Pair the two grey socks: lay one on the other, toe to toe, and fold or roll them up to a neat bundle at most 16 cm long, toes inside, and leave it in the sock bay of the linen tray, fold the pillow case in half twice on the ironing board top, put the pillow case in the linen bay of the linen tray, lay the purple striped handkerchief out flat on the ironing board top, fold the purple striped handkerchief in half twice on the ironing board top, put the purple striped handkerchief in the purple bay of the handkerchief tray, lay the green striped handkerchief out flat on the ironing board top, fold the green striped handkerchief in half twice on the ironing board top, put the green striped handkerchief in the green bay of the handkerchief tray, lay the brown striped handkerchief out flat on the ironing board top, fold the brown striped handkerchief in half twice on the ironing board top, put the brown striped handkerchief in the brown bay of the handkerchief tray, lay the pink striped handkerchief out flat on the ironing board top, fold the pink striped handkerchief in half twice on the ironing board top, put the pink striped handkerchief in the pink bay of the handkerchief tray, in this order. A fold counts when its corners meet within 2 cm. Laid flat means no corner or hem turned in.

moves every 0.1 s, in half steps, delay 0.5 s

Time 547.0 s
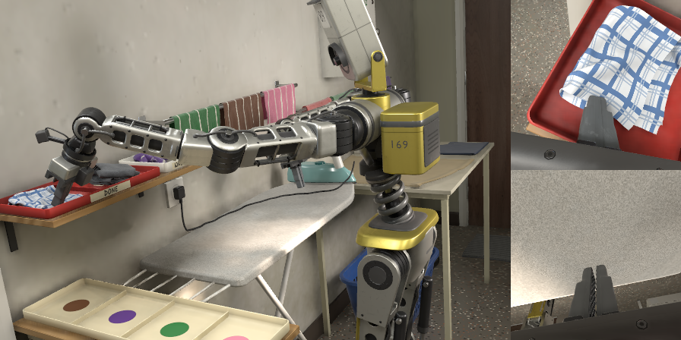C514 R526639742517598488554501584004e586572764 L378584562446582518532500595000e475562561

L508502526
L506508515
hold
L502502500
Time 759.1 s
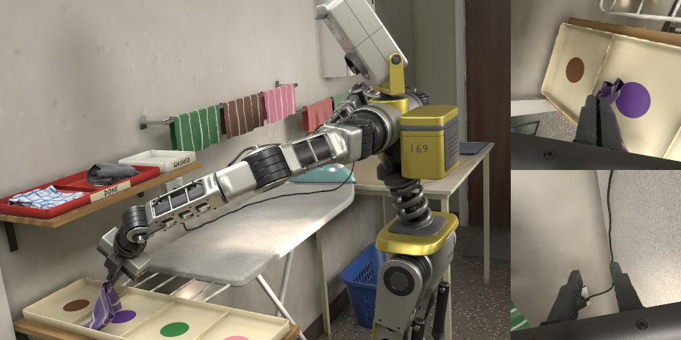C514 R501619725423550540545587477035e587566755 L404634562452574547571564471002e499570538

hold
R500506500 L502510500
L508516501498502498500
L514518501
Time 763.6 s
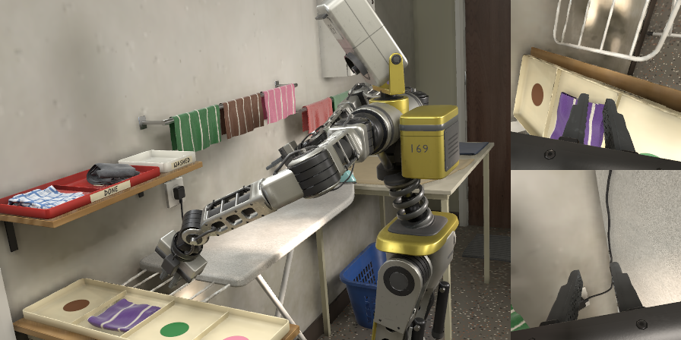C514 R501620725423550540545587477035e587567755 L433639569455575549567565463019e522570522

hold
hold
L498498502
hold
L500498500
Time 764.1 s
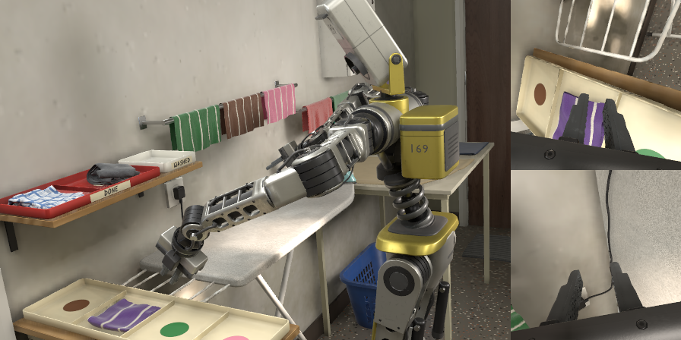C514 R501620725423550540545586477035e587567755 L434637569455575549567565463019e523570522

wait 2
E499500
E482500
E452500
E419500
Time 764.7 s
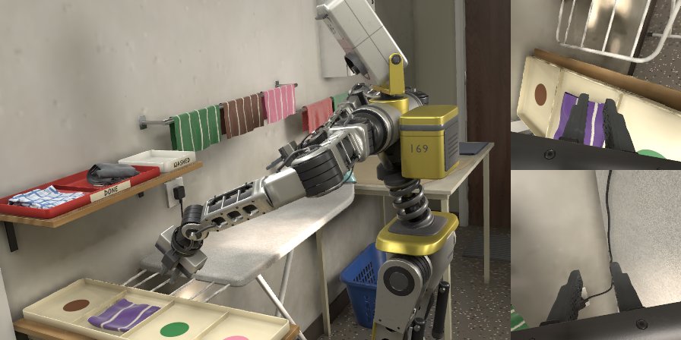C514 R501620725423550540545586477035e587567755 L433637569455575549567565463019e523570522

E397500
E392500
E407500
E438500
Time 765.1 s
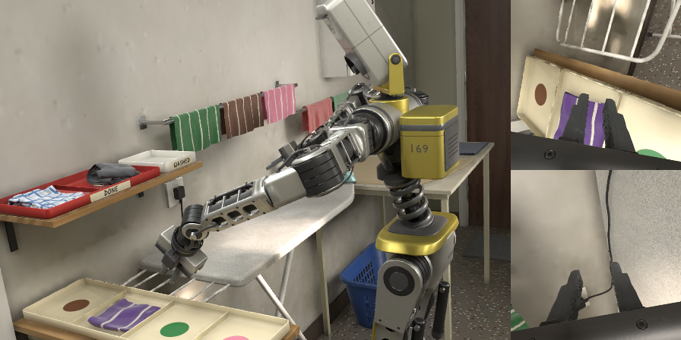C514 R501620725423550540545586477035e587567755 L433637569455575549567565463019e523570522

hold
hold
hold
hold
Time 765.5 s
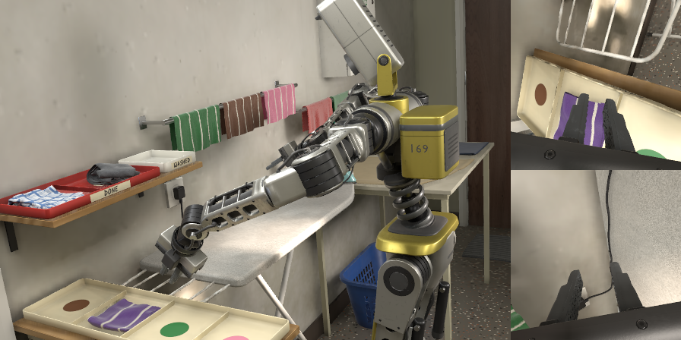C514 R501620725423550540545586477035e587567755 L433637569455575549567565463019e523570522

hold
hold
R497500499502502503500 L508496518503502505504
R496500500503504505503 L517490541506504510500
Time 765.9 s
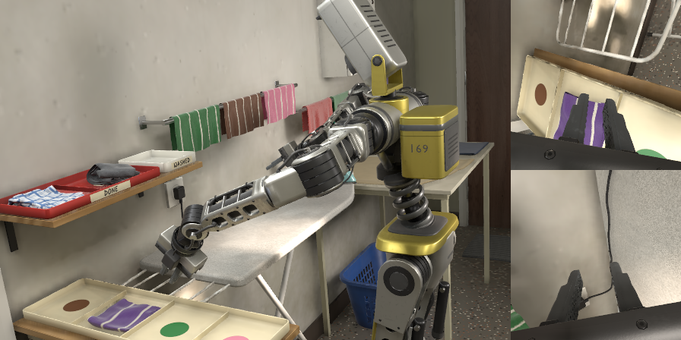C514 R501620725423550540545586477035e587567755 L433637569455575549567565463019e523570522

R493500500505504509500 L521486561509504516500
R490498499506506510495 L523480577509506520500
R488498500507506512500 L527478584512506521500
R488496500507506512500 L526478582512506521500
R493498500505504509500 L518484559508506514500
R495498499503502505500 L509490536505504509500
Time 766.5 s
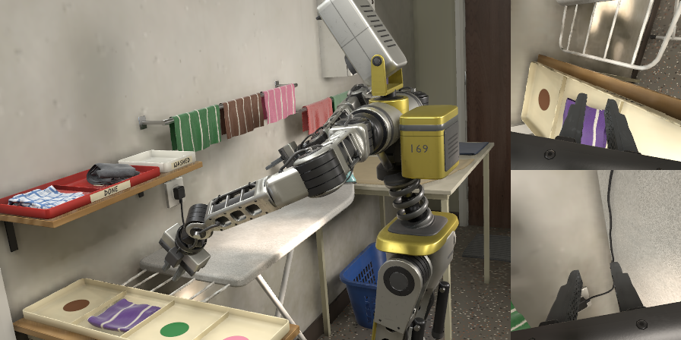C514 R500620725422547542542588478038e585568754 L436635575452570552562569464023e525570521

R497500499 L505494525504502507500
R497498499502502503500 L506496522503502505500
R496498500 L507494524503502505500
R496500500502502503500 L507494524503502505500
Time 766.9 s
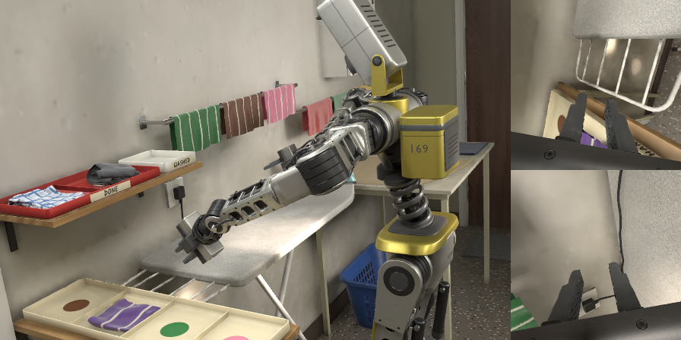C514 R497620725421538547533592481033e581571752 L441631592445558560549581467023e524568521

R496500500502502503503 L507494524503502505500e498510501
R496498498502500503500e494500497 L508494523504500507500e509532495
R496496498503500505496 L507494524504498507500e515544494
R496494500503502505500 L506492527505498509500
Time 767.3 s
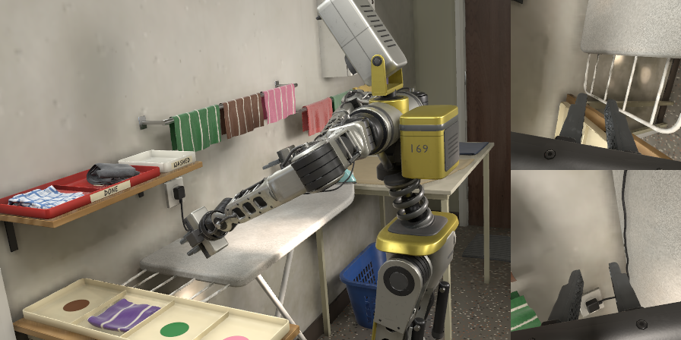C514 R497619725420535549530594482033e580572752 L443630598443554562545584469023e522567522

R496498500502502503500 L506492527505498509500
R495498499503500505500e490494494 L508492526504500507500e506528503
R496502498503500505500 L508496523504500507500
R496500500503500505500 L507496524504500507500e504524507
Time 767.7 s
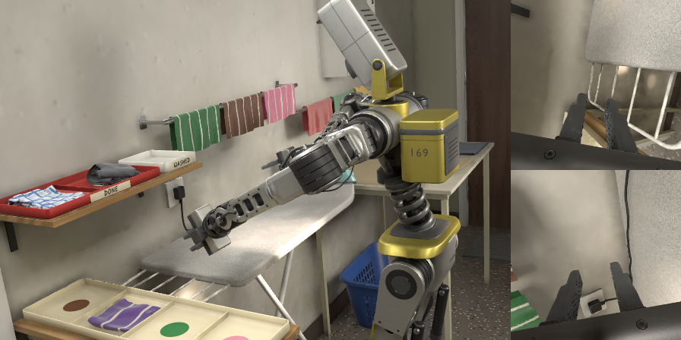C514 R496619725420532550527595483034e578574751 L444629603442549565541587471023e523572522

R497502499502500503503e496506498 L506500522503498505500e502520508
R496498498502500503500 L504498519503498505500e495508507
R497502499502500503497 L503500517503498505500e485494506
R497500499502500503500 L505500520503500505500
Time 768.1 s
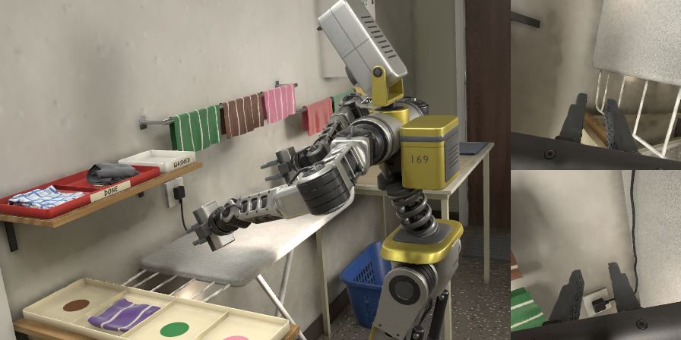C514 R495618724419528551524596485032e577574750 L446627609438543566536590474023e525581521

R496496500502500503500 L505498520503500505500
R497498499502500503500 L505498520505498504500
R497498499503500505500 L505494520505498504500
R497500499 L505496520503500505500
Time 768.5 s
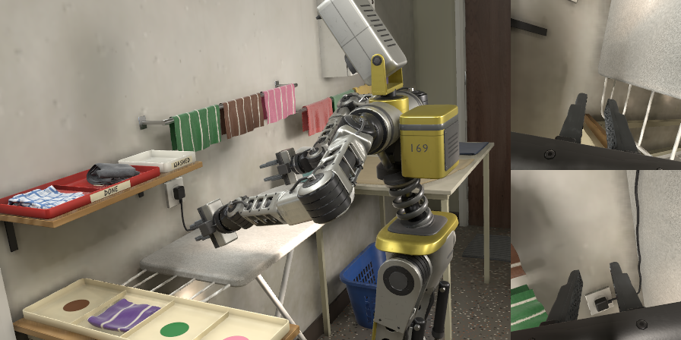C514 R494619724418525552521597487035e576575750 L447626613435539566532592477023e524583523

R495498499506500506500 L507496535506498510504
R489494497509500511500 L511490563512496516500
R484494496509500516503 L516484583516494521500e395470579
R482492497510500517500 L516482588517494522500e404498590
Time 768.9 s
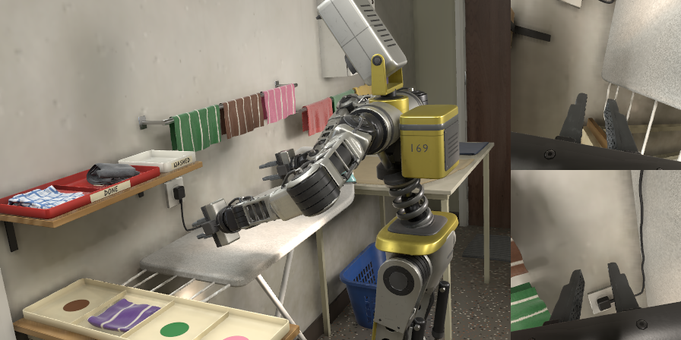C514 R493618724418521552518598488031e575575749 L448626618434535566528594480023e518578525

R482490497512500516495e479510484 L512482585516494523500e424524588
R479486496512500516500 L506480579516494523500e443544581
R478488494511500519500 L505484580519492526503
R477494497510500517500 L501488578518492524500e458552591
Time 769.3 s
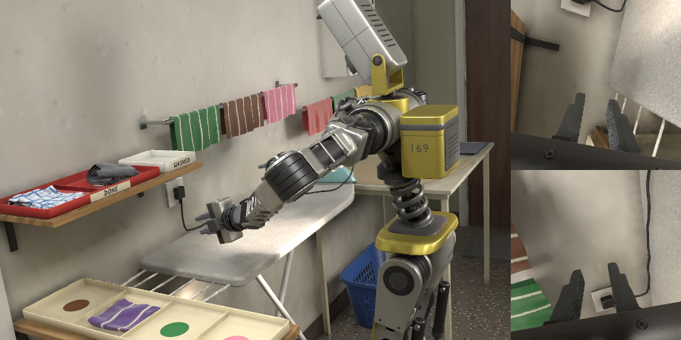C514 R491617723416513553511599493031e573578748 L450624628430524567519597486027e500571536

R474486499511500519500 L495478572517494525497
R475484496515500522500 L493478560516494523500
R473482497516500523503 L486476556517492522500
R468480497514500524500 L482472552518492524500
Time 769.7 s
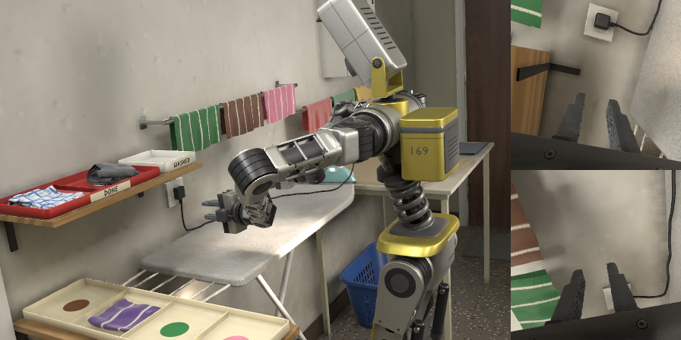C514 R487615722416498554498600502029e568581744 L452620647424502565503600499027e486578556

R467478496516500523495 L481466548517492525500
R467474496516500523500 L480458546517492525500e495510563
R467472498516500523497e483522475 L478456542516494523500
R465470504515500526500e489530476 L474458538516494523500
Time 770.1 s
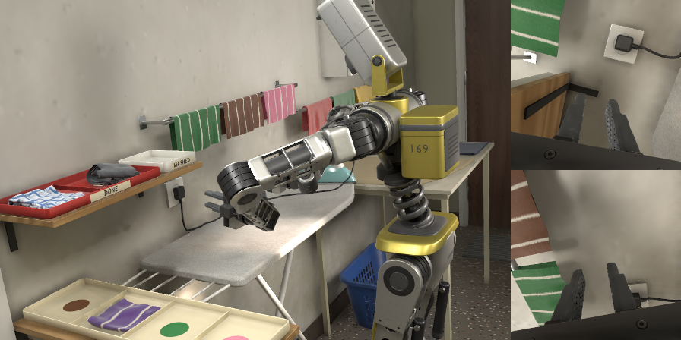C514 R481612722418479553482598511029e563584740 L451615662423480560484598512026e481587573

R466466508517500525500 L472460532516494523500
R462458510516500523500 L470460529517498525500
R468460512514500520500 L473466520515500522500
R475470509510500517500 L477474513511500515500
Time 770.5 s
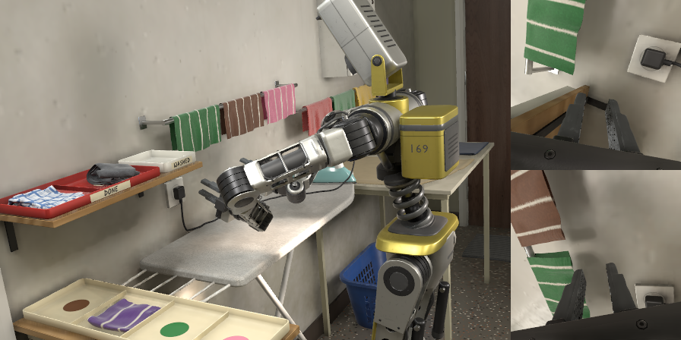C514 R474606721424458549465591523026e558588733 L446607673425457551464590524026e480590587

R485482506506500510500 L486484508505500509500
L495494503502500503500
hold
L500500500
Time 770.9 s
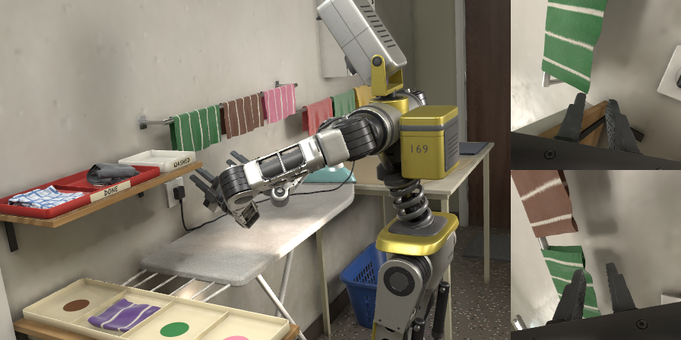C514 R466598723433439543449579533026e554591727 L440598680434438542448579533026e480592597

hold
hold
hold
R500496500
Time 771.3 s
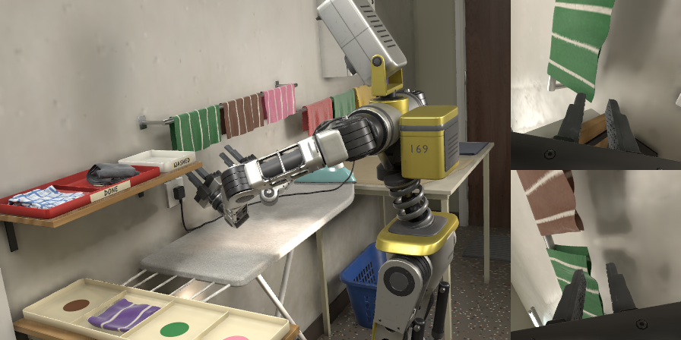C514 R463595724438433540444574536026e553591725 L438595681438433540443574536026e481592600

hold
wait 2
R498496501 L495498503500500500504
R496492505500498500505 L491494505500500500503
R492486507 L487488505
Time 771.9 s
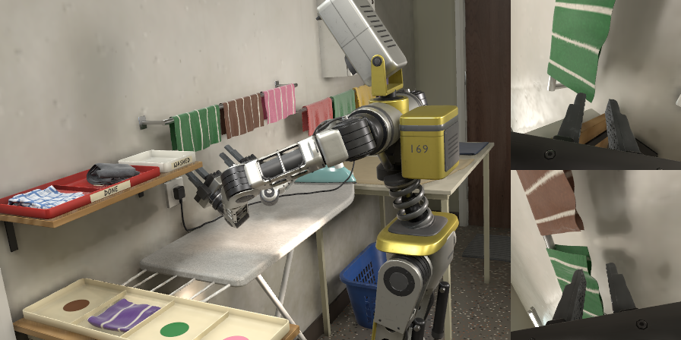C514 R463595724437433540444574536026e553591725 L437595681437433540444574536026e481592600

R491482508 L483484507
R492478507 L484482509e498484508
R496478505 L488480507
R497476502 L493476504500500500504
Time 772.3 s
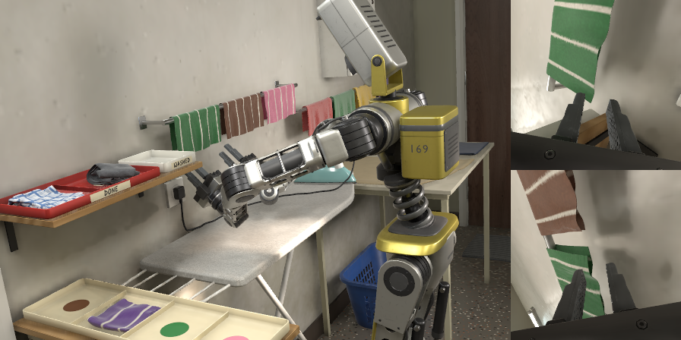C514 R462594725437433540444575536031e553590726 L436595682437433540443574536029e481592600

R496476500500500500503 L496478500
R497480499 L497482499500500500497
R500486500500500500496 L499488498
L500494500
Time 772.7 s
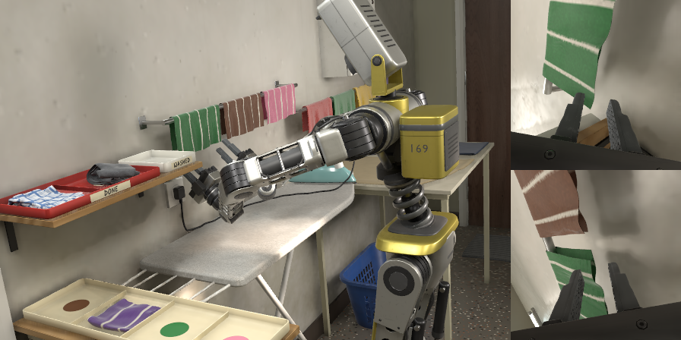C514 R461589726437433540443574535031e553588727 L433591683438433540443574536029e480589601

R500498500
hold
R500500500500500500490 L500500500500500500490
hold
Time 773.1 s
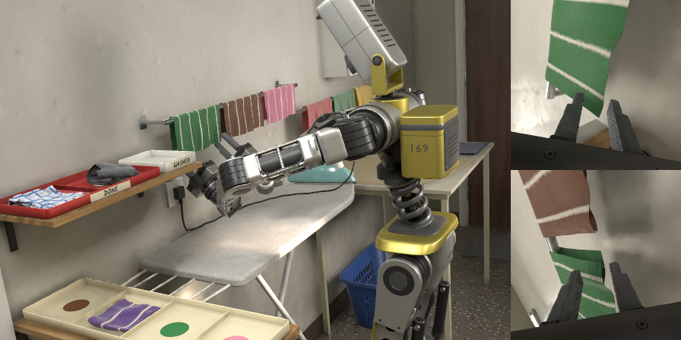C514 R460585726437433540443574535032e553585728 L433587683437433540443574536030e479587600

R500500500500500500490 L500500500500500500490
hold
hold
hold
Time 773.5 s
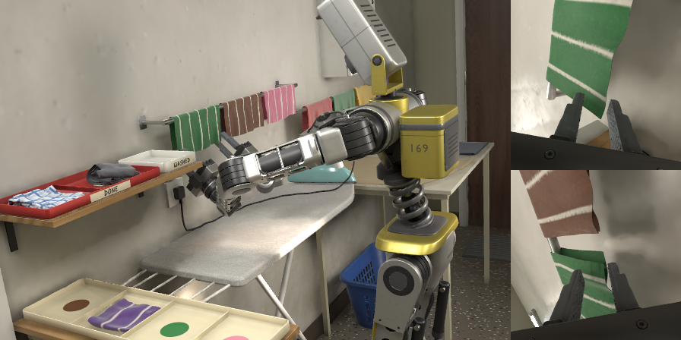C514 R460584726437433540443574535020e553585728 L433586683437433540443574536020e479587600

hold
hold
hold
hold
